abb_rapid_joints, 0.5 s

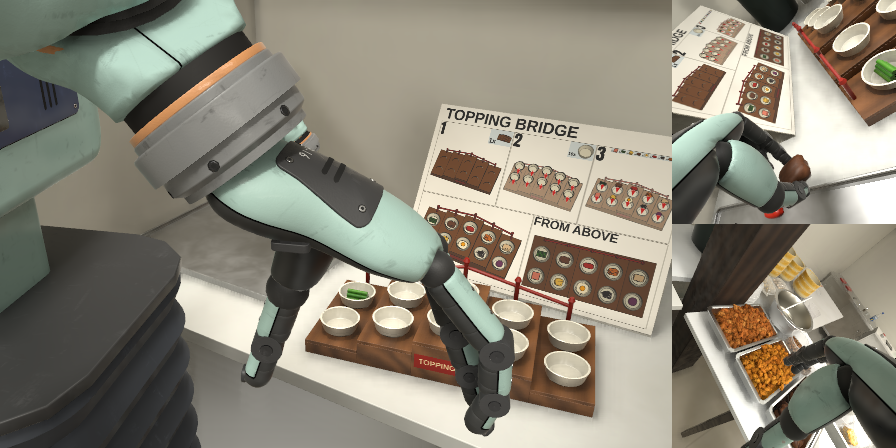R joints 78 81 -67 138 -143 92 -127, 389 -209 374, 0 0 -100, 100 0 0, 81, tips 13 -10 103, 18 89 104, 3 89 105. L joints -46 87 -7 103 23 -7 67, 218 555 96, 0 0 -100, -99 -11 0, 11, tips 13 -22 104, 13 -55 105, 6 -36 60. Torso joints 415. Base. Camera 420 -430 557, -18 89 -43, 98 19 0
T_ROB_R: MoveAbsJ [78.2,81.2,-66.8,138.2,-143.4,91.9,-127.5], vmax, fine, tool0;
T_ROB_R: g_MoveTo 80.6;
T_ROB_R: Set_thumb [12.6,-10.3,103.3];
T_ROB_R: Set_index [17.8,89.0,104.3];
T_ROB_R: Set_middle [3.4,89.5,105.3];
T_ROB_L: MoveAbsJ [-46.3,87.3,-6.9,103.0,23.0,-7.1,66.5], vmax, fine, tool0;
T_ROB_L: g_MoveTo 10.7;
T_ROB_L: Set_thumb [13.0,-22.2,104.0];
T_ROB_L: Set_index [12.7,-54.8,105.2];
T_ROB_L: Set_middle [5.6,-36.2,60.0];
Set_torso [415.2];
Set_base [0.0,0.0,0.0];

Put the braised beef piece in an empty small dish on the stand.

T_ROB_R: MoveAbsJ [78.0,81.1,-66.9,138.2,-143.6,91.7,-127.3], vmax, fine, tool0;
T_ROB_L: MoveAbsJ [-40.3,81.0,-2.2,116.2,32.0,-41.0,85.9], vmax, fine, tool0;
T_ROB_L: g_MoveTo 0.0;
T_ROB_L: Set_thumb [13.0,-24.9,103.4];
T_ROB_L: Set_index [12.9,-52.0,104.6];
T_ROB_L: Set_middle [5.5,-36.1,60.2];
Set_torso [416.6];
